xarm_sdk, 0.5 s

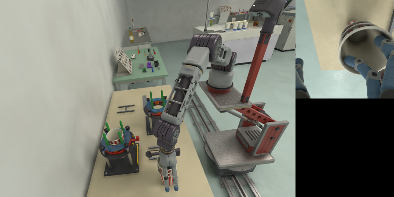R 694 518 171, 1 0 -100, 0 -100 0, 126, tips 18 -88 139, 18 59 149, -18 7 145, -18 -87 140. Base. Camera 742 892 830, 1 -83 -56, -99 6 -11
arm.set_servo_cartesian([694.3, 518.0, 170.8, 180.0, -0.5, 0.1])
arm.set_gripper_position(850)
arm.move_thumb(18.4, -88.2, 139.1)
arm.move_index(18.4, 59.0, 149.3)
arm.move_middle(-18.4, 6.5, 144.5)
arm.move_ring(-18.4, -87.1, 140.0)
base.move(0.0, 0.0, 0.0)

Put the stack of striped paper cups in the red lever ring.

arm.set_servo_cartesian([693.6, 517.8, 163.4, 180.3, -0.4, 0.1])
arm.set_gripper_position(846)
arm.move_thumb(18.4, -88.3, 139.1)
arm.move_index(18.4, 75.0, 144.3)
arm.move_middle(-18.4, -4.0, 140.5)
arm.move_ring(-18.4, -87.0, 140.1)
